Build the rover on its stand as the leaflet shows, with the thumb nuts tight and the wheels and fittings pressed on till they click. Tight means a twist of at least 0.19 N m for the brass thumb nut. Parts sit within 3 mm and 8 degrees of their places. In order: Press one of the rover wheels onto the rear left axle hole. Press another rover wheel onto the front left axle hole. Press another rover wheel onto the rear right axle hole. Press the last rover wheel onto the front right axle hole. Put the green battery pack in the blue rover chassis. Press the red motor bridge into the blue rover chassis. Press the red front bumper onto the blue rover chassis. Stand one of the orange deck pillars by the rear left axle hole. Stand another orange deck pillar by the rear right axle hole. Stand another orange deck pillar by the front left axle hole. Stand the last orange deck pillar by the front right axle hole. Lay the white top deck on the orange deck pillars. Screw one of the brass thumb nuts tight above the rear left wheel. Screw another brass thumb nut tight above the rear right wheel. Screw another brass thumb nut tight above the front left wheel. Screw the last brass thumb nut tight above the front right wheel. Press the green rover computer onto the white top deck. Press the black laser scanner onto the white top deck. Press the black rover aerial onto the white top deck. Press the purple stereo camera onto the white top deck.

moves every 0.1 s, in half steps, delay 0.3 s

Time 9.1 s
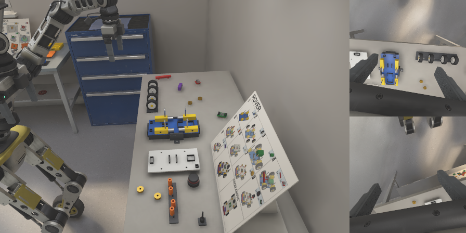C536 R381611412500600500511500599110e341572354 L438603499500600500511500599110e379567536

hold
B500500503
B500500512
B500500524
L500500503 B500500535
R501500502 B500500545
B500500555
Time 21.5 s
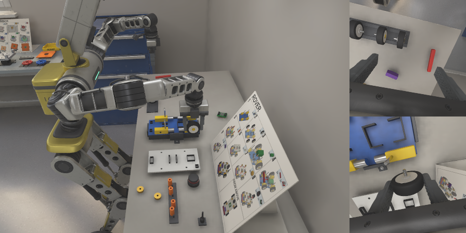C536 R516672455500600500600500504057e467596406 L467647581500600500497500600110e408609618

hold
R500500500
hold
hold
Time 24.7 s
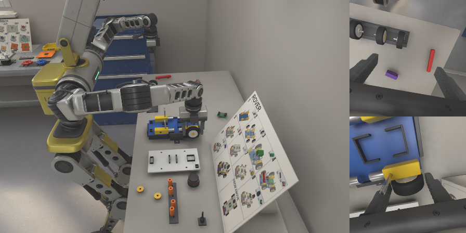C536 R516679460500600500600500505066e470600410 L467647581500600500497500600110e407610618

R498420494 L499588498500502500500
R490412485 L499596493500508500500
R470432460 L499570467499532498500
R456456436e454470437 L497538443499556498500e529494494
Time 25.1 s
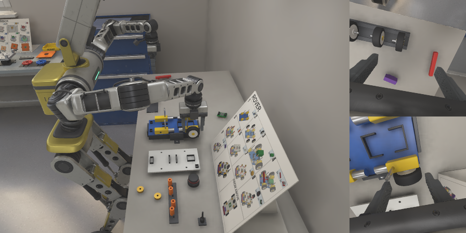C536 R515668459500600500600500505066e468596408 L467659581500600500497500600110e406614618

R447474422 L497514433500568500500e541486493
R443482420 L497504430500572500500
R442486419 L500498430499572498500
R442486419501500502500 L499498432500570500466
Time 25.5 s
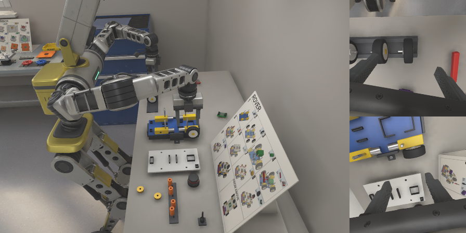C536 R507657447501600500600499505066e458589395 L467670571500600500534500594110e412613617

R442486419 L496500431500570500500
R443486420 L497500430500570500500
R443484420 L497500430498570501500
R443484417 L497500433498570501500e558474463
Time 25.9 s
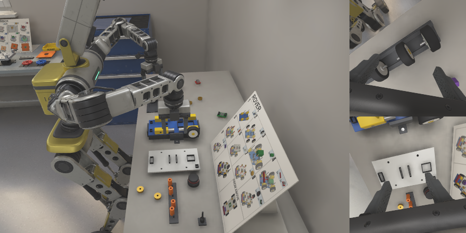C536 R494653429501600501600499505066e442592377 L467670555500600500578500562077e425607613

R443486417 L497500443499560498500e546476468
R443488420 L499500457499544498500
R451488434500500503500 L501500476500524500500
R465490451
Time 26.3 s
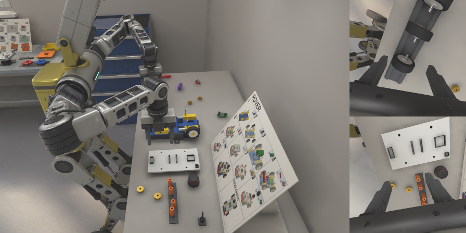C536 R483650413501600501600499505066e429599368 L466670542500600500598500520076e435603607

R481496474
R494500489
R500500497
hold
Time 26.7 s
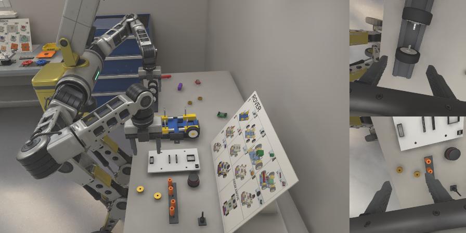C536 R473648400500600502600500505066e415611361 L466670537500600500600500504076e440601603

hold
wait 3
L498512501
L497522500
L497524500
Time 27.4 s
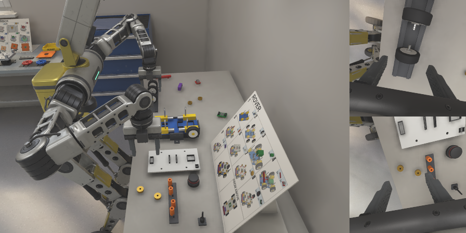C536 R473648400500600501600500505066e415611361 L466670537500600500600500504076e440601603

L500522500
L500522500
L500522500
L500522500
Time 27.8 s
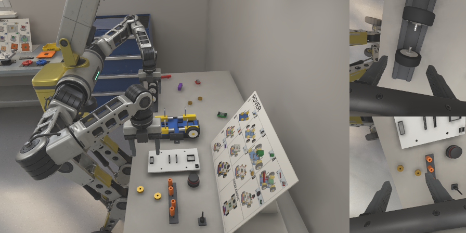C536 R473648400500600501600500505066e415611361 L466674537500600500600500505076e441603603

L500520500
L500520500
L500520500
L500512500
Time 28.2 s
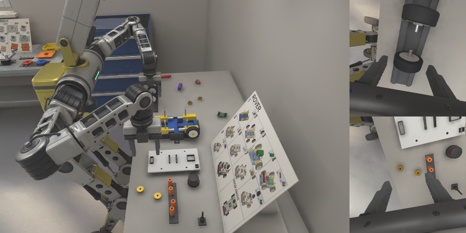C536 R473648400500600501600500505066e415611361 L466679537500600500600500504076e442605603

hold
hold
L500500500499502498460
L500500500499502498460
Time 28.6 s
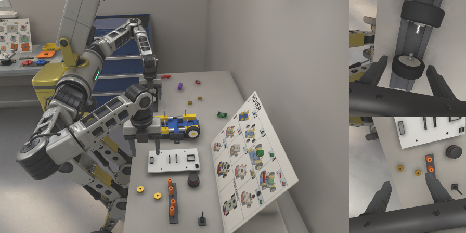C536 R473648400500600501600500505066e415611361 L466682537500600500600500505076e443606603

L500500500500500500460
L500500500501498502490
L500500500500500500490
L500500500500500500490
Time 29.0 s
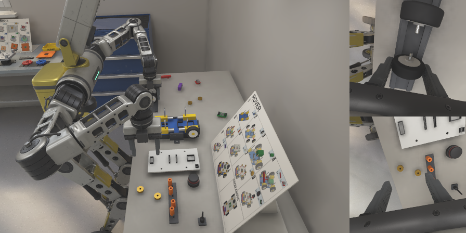C536 R473648400500600501600500505066e415611361 L466682537501600500600499504057e443607603

hold
hold
hold
hold
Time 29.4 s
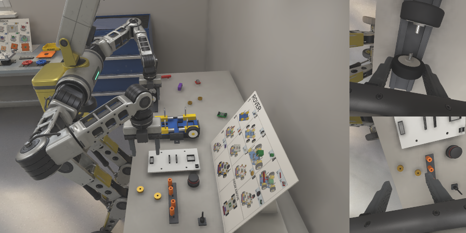C536 R473648400500600501600500505066e415611361 L466683537500600500600500504057e443607603

L500468500
L501436494e489466499
L505428468
L511434437
L516448415
L517458404e558462419
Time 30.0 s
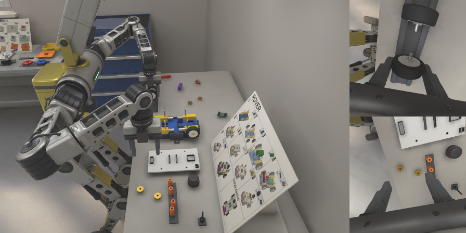C536 R473648400500600501600500505066e415611361 L466675537500600500600500504057e442603603

L517464401e552464412
L517464401e545470409
L516466399e538476410
L516468399e531480408
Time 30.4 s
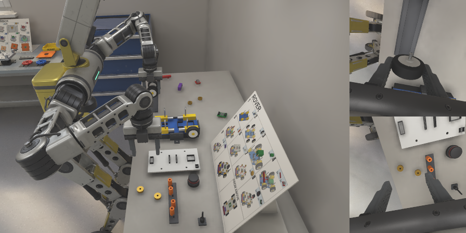C536 R473648400500600501600500505066e415611361 L470662517500600501600500504057e455592583

R500500500 L518474398e527488406
L519482397e522494403
L518492395e517502401
L518498395e512508400
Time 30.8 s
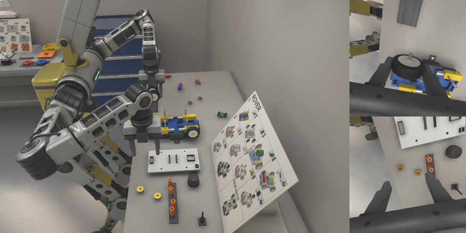C536 R473648400500600501600500505066e415611361 L473655494500600501600500504057e463587562

L518500395e505514398
L518504398e497518402
L516520418e496524419
L513540443e499530442
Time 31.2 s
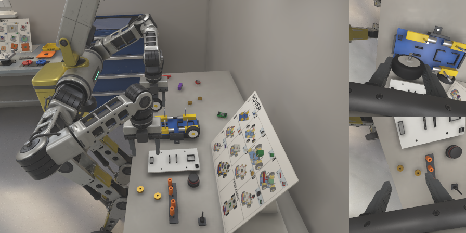C536 R473648400500600501600500505066e415611361 L477653471500600501600500504057e466589538

L509554470e503532469
L505562491e507530489
L502566499e509530498
L500566500e509530498
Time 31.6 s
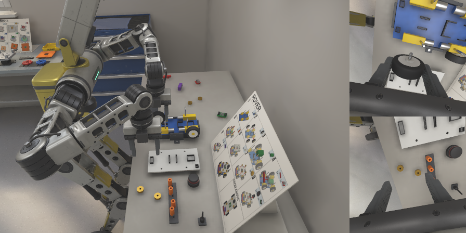C536 R473648400500600501600500505066e415611361 L480659455500600500600500504057e466595524

L498562501e507530497
L500552500e504524499
L500530500
L501508502
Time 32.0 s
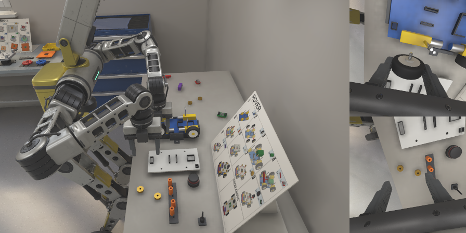C536 R473648400500600501600500505066e415611361 L480673454500600500600500504057e468602523

hold
L500500500
hold
hold
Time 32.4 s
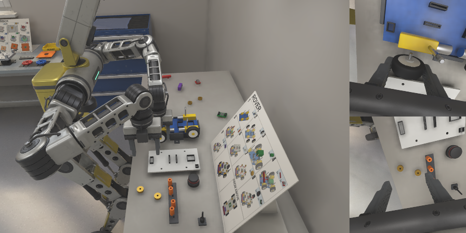C536 R473648400500600501600500505066e415611361 L480679454500600500600500504057e468604522

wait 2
L501502504498500501500
L503504510
L502504519
L500504526
L501502533
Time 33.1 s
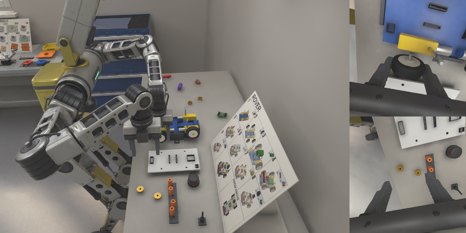C536 R473648400500600501600500505066e415611361 L481679455500600499600500504057e468604524

L501504533
L502504524
L502504522504498499500
hold
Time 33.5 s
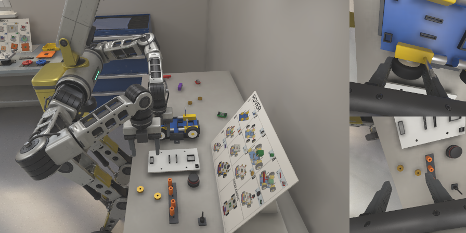C536 R473648399500600501600500505066e415611360 L480679459500600497600501504057e470604529

R501498504 L503504523
hold
R500498503 L502504522
hold
hold
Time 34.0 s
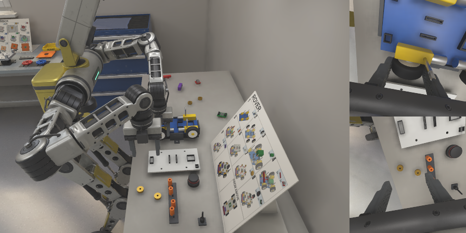C536 R473648399499600501600500505066e415611361 L480679459500600497600500504057e470604530

L501502502504498499500
L502504499506498501510
L502504499503498500509
hold
R500502497 L507504499
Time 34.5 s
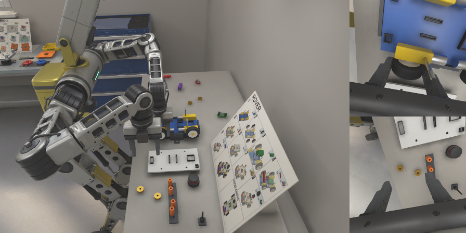C536 R473648400500600501600500505066e415611361 L480680459499600498600501504061e469604528

L506498498
R501500502 L507472499
L506440498
L500414503500500497500e488450510
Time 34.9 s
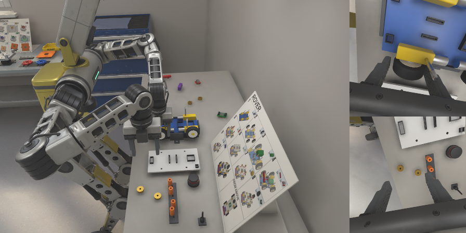C536 R473648399500600501600500505066e415612361 L480680459499600499600501505065e469604527

L497408513e485444517
L492438548
L487474585500500500510
L485492602
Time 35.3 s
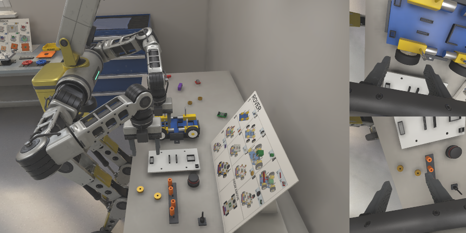C536 R473648400500600501600500505066e415611361 L480663460501600499600499505066e467595530

L484498603501500502500e493484599
L482500605e484486598
L483502606503500500500e478492597
L485508605e473500597
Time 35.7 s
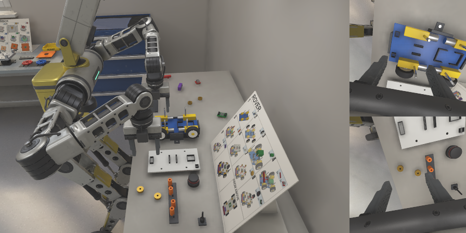C536 R473648400500600501600500505066e415611361 L477659480501600499600499505076e466590551

L485514605e469508595
L483516606e460512597
L484516603503500500500
L484516603
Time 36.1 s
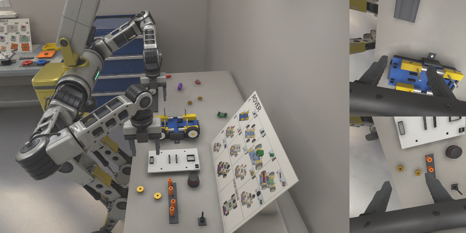C536 R473648400499600501600500505066e415611361 L473660504501600500600499505076e460590573

L484514603
L484514603503500500500e430526582
L484516603504500502500e426528573
L485514602e417538572
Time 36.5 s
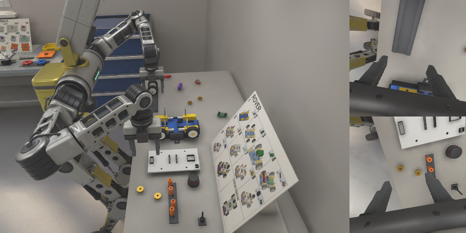C536 R473648400500600501600500505066e415611361 L470664527501600500600499505076e448595594

L487514601e414544562
L487512585
L490510564
L495506535
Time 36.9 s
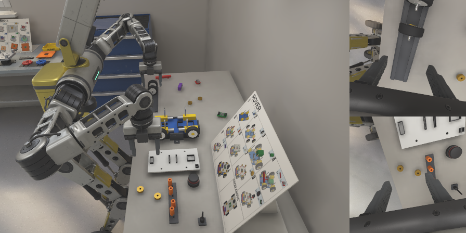C536 R473648400500600501600500505066e415611361 L466667550500600502600500505076e429603610

L499502511
hold
hold
hold
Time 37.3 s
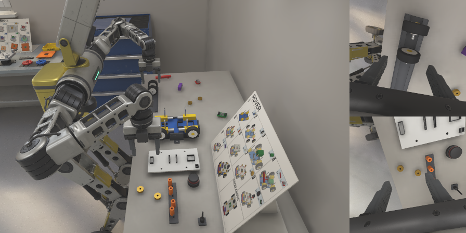C536 R473648400500600501600500505066e415611361 L464668558500600502600500505076e421608615

hold
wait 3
L501512504
L502526506496502501500
L501528504
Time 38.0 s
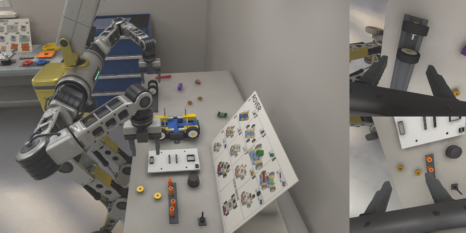C536 R473648400500600501600500505066e415611361 L465668558500600502600500505076e421608614

L501522502
L500518500
L500518500
L500518500
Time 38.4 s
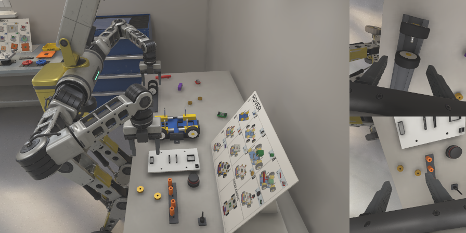C536 R473648400500600501600500505066e415611361 L465674559500600500600500504076e420610615

L500518500
L500518500
L500520500
L500520500
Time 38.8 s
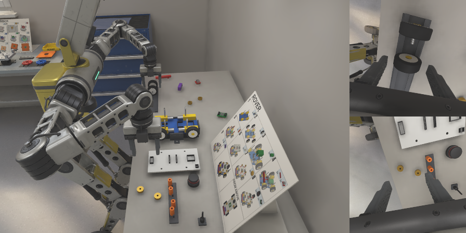C536 R473648400500600501600500505066e415611361 L465678559500600500600500504076e421611615

L500518500
L500510500
hold
hold
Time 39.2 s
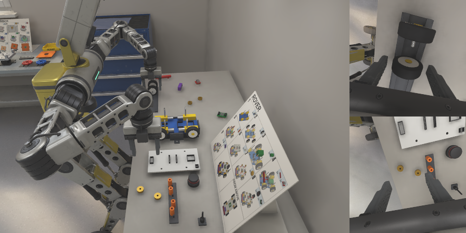C536 R473648400500600501600500505066e415611361 L465682559500600500600500504076e422613615

L500500500500500500460
L500500500500500500460
L500500500500500500460
L500500500500500500490
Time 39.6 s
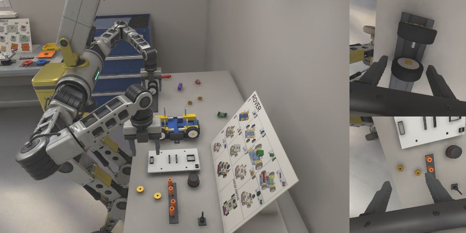C536 R473648400500600501600500505066e415611361 L465682559500600500600500504058e422613615

L500500500500500500490
L500500500500500500490
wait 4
L500466500
L503436495e496476498
L521432472
L544444446500500500500
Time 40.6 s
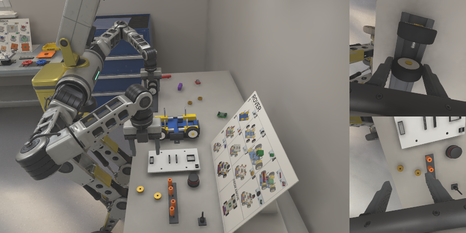C536 R473648400499600501600500505066e415611361 L465679559500600500600500504057e421612615

L560460428
L567472420
L567476417
L567476417499498498500e576468425
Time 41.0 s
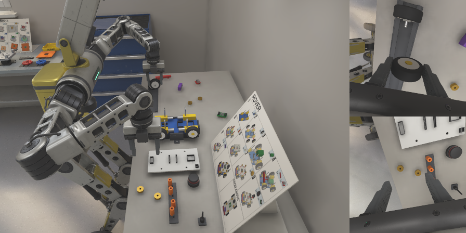C536 R473648400500600501600500505066e415611361 L474667549500600501600500504057e433603608

L567478417e568472422
L567478417e561482420
L568478419e556488416
L568476419e550494413
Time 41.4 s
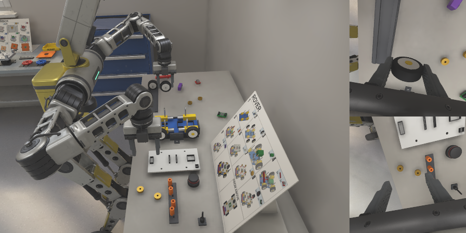C536 R473648400500600501600500505066e415611361 L489661531500600500600500505057e451596591

L568476419e543498411
L566480423e537502409
L557500433e530512419
L544522449e524522437
